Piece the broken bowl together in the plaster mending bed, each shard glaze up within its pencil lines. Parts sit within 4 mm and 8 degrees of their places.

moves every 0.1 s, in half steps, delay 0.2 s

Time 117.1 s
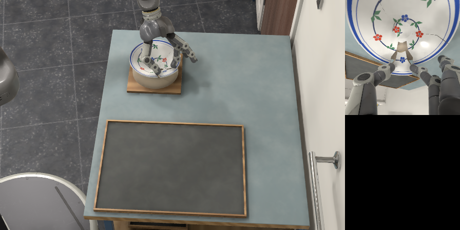C553 R497868576523589460587500549038t500468676i530598675m500529678r470595676e394760597

R500506502
R500500500
hold
hold
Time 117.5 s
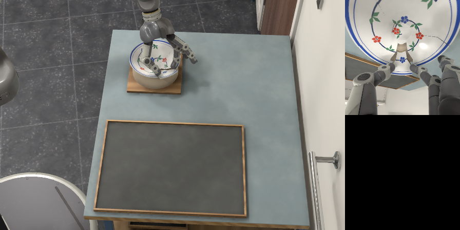C553 R497869576523589460587500549038t500468676i530598675m500529678r470595676e394760597

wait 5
R498500502
R498502504
R499504508
R497504508
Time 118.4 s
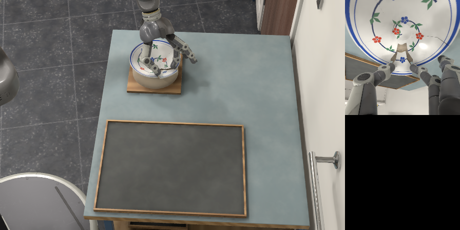C553 R497870577523589460587500549038t500468676i530598675m500529678r470595676e394760597

R496504504
R496504502
R496502504
hold
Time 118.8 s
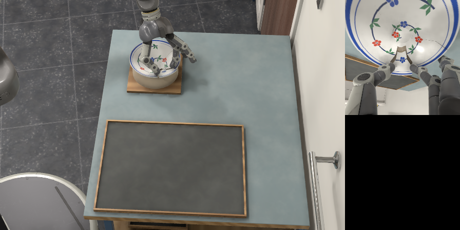C553 R496870578523589460587500549038t500468676i530598675m500529678r470595676e394761597

hold
Ri500499500
R500500500t500509498i500503498m500487496r500504498
Rt500503499i500515491m500494498r500515492
Rt500498500i500521486m500501500r500526484
Rt500497500i500520486m500503500r500520487
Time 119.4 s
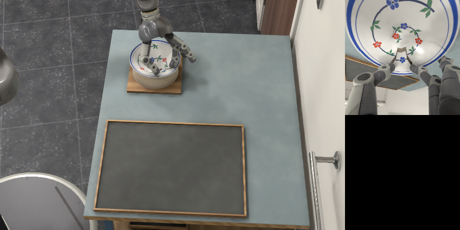C553 R496871578523589460587500549038t500468676i530599674m500529678r470597675e393761597

Rt500497500i500514489m500504500r500515489
Rt500497500m500503500r500508494
Rt500497500i500505496
Rm500502500
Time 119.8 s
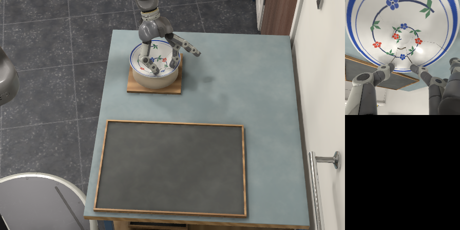C553 R496871578523589460587500549042t500466676i530622659m500532678r470623658e393761597

R500498498r500501499
R500496496
R505488491500498500500
R509482487498496498500t500501500m500499500
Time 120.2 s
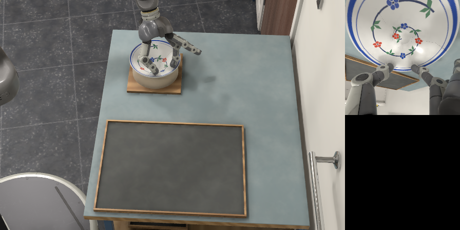C553 R496870578523589460587500549045t500464676i530625656m500533678r470623659e393761597

R513476474495494494500
R518472466495492492500
R520472464495492492500
R520478466495492492500
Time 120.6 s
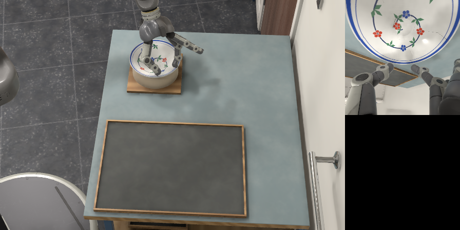C553 R500864572528587459584498554044t500465676i530625656m500532678r470623658e393757597

R513496474
R506514485498498498500
R505524491
R504522496500500498500e500522502
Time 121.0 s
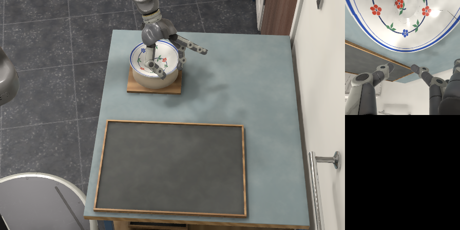C553 R502864567532585458583497556044t500465676i530625656m500532678r470623659e393757597

R502512498
R500504500
hold
hold
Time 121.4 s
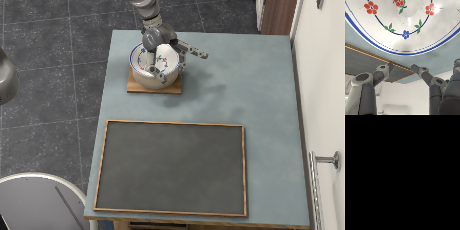C553 R503867566533585458583496556044t500465676i530625656m500532678r470623659e393760597

R498488498t500498500m500502500
R491476495t500490500m500511500
R477464488505500506500t500481500m500519500
R459458476511502509500t500475500m500525500e493424491
R442458462520504514500t500474500m500525500e498402480
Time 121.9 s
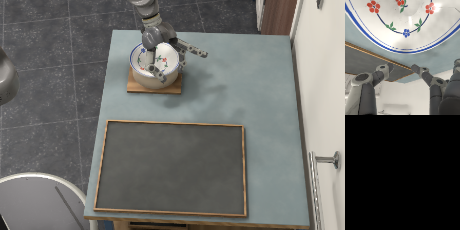C553 R501864566532585459582496556054t500461676i530625656m500538678r470623658e392754597

R426466452524504519500t500481500e514384464
R418476445529504523500e534374444
R413486439531504525500e550374426
R412494435531506525500e563388413
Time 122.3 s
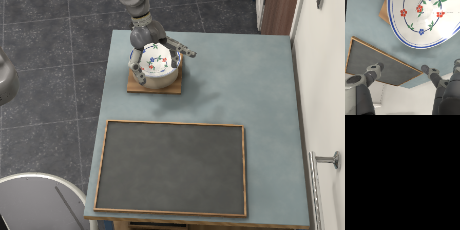C553 R484855556519595475584497554109t500433676i530625656m500565678r470623659e394729589

R415498437531506525500e570408406
R430498447524504521500
R452496467516502514500
R472500485507502507500
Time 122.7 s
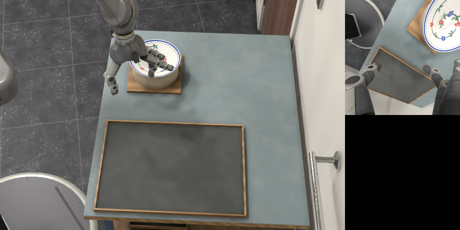C553 R467855544505600494586499551111t500432676i530625656m500566678r470623659e407708571

R487506493502502504500
R498508498
R500504498
hold
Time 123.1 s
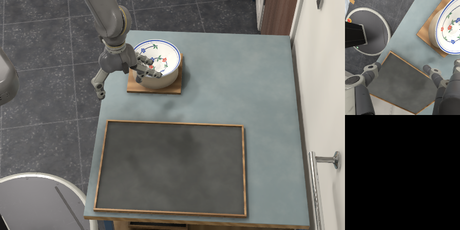C553 R462855541500600500586500551111t500432676i530625656m500566678r470623659e409706567

hold
hold
R502500500
hold
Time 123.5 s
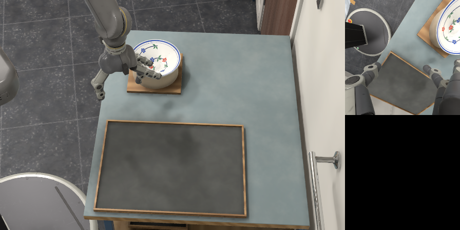C553 R462855541500600500586500551111t500432676i530625656m500566678r470623659e409706567

hold
hold
hold
hold
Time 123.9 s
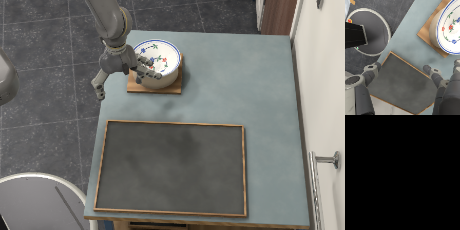C553 R462855541500600500586500551111t500432676i530625656m500566678r470623659e410706567

hold
hold
hold
hold
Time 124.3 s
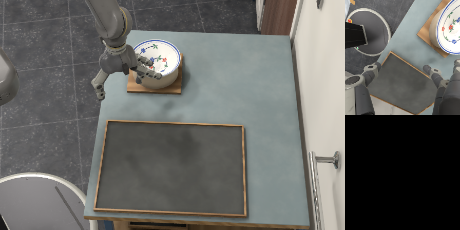C553 R462855541500600500586500550111t500432676i530625656m500566678r470623658e410706567

hold
hold
hold
hold
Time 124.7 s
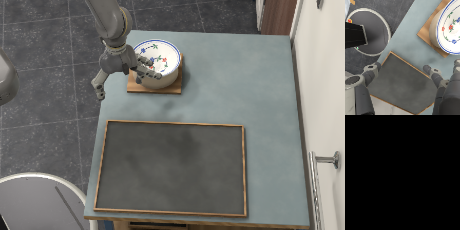C553 R462855541500600500586500551111t500432676i530625656m500566678r470623659e410706567

done
